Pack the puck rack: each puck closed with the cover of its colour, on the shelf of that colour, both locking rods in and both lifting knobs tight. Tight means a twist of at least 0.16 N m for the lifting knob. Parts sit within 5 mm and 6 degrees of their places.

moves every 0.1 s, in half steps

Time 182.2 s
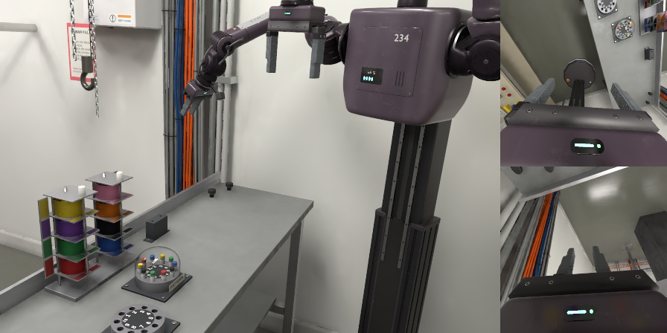C517 R447572640455584530445500417035e540476641 L523519475500600500433500575110e607434476

hold
R509516503508478490522
R516536509518456478500
R523550514523440470500
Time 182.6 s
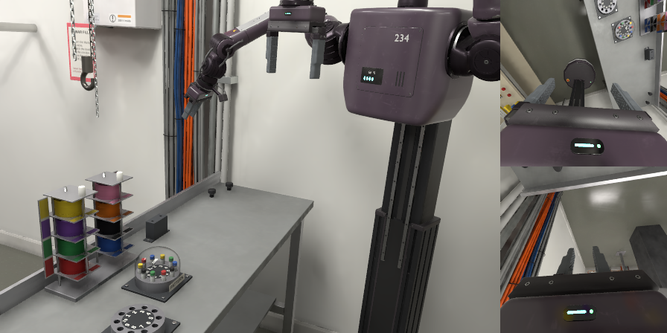C517 R448576641457586529460510409035e539475640 L523519475500600500433500575110e607434476

R525556514524428466500
R527560515525420464500
R528562511524418466500
R527560513521418467500
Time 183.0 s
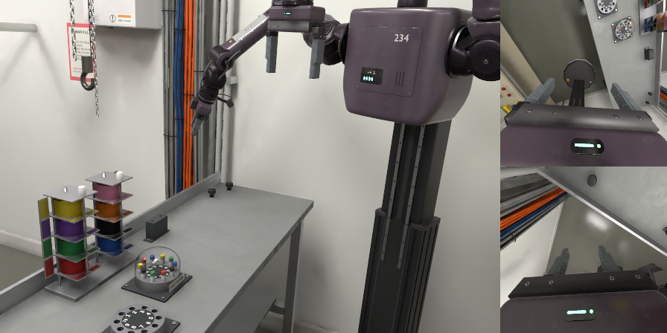C517 R452588644465591523513529405057e532474637 L523519475500600500433500575110e607434476

R527560513519416468500
R525560513518416470500
R527560515516414471500
R527560515513414473500
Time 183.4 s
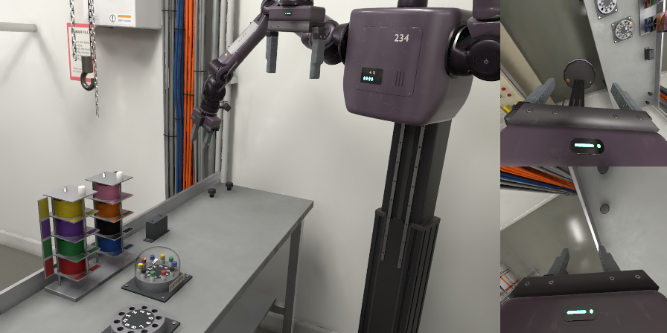C517 R458604647476596516579529445057e523478634 L523519475500600500433500575110e607434476

R527558515510414476500
R527558513507412477500
R527558513507412477500
R525560513505412478500
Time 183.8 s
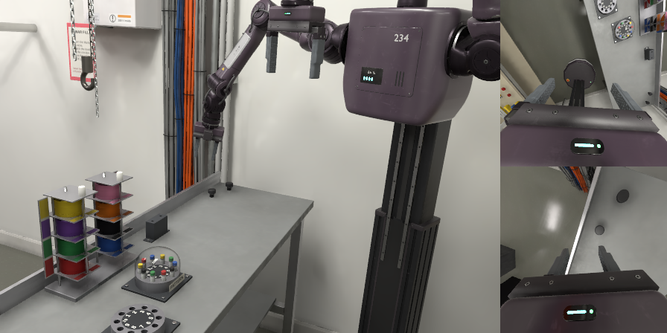C517 R463616650485598510599515500057e515485631 L523519475500600500433500575110e607434476

R525560513500410481500
R527558515499410483500
R527556515499414485500
R522548509496426488500
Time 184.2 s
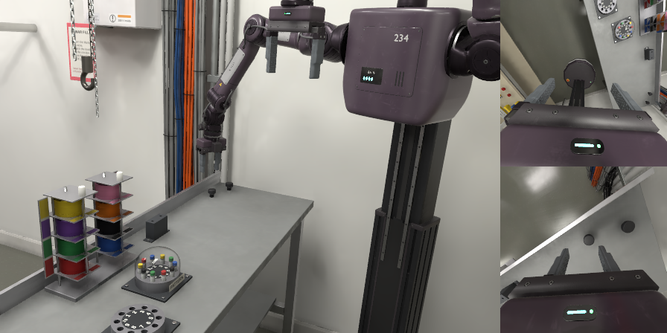C517 R468631653496600503572501569057e510498629 L523519475500600500433500575110e607434476

R516536508494442492500
R511518504497468495500
R506504502
hold
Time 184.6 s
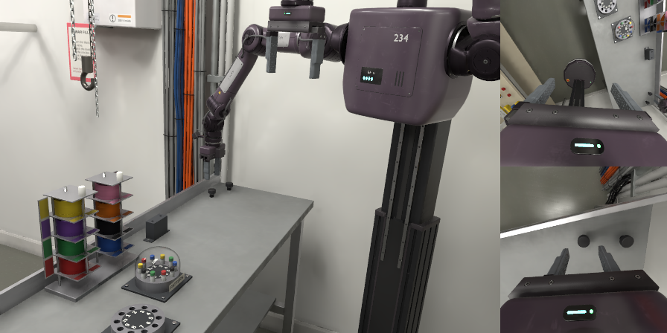C517 R470637654501600500551500586057e509504629 L523519475500600500433500575110e608434476

hold
hold
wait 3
R505518497501498503500
R507540498
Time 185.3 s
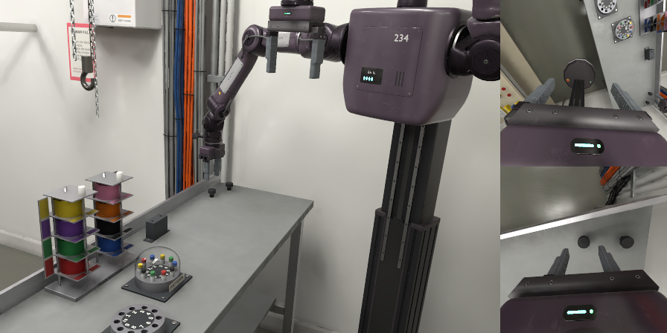C517 R470638654500600500550500586057e509505629 L523519475500600500433500575110e607434476

R507552498
R504550499
R504548499
R504540501
